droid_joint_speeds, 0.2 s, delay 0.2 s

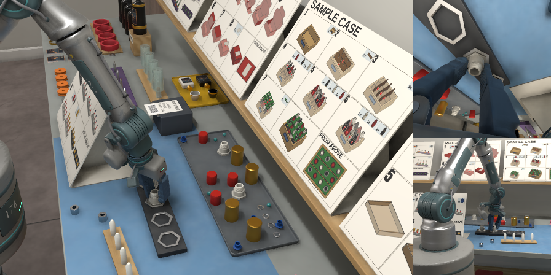R joints 4 37 116 36 25 -97, 544 28 39, 12 24 -96, -88 48 1, 29. Torso joints 167. Base. Camera 713 -993 881, -2 84 -54, 100 4 2

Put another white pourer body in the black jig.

[0.00, 0.00, 0.00, -0.01, 0.01, 0.01, 0.50, 0.000, 0.000, 0.000, 0.00]
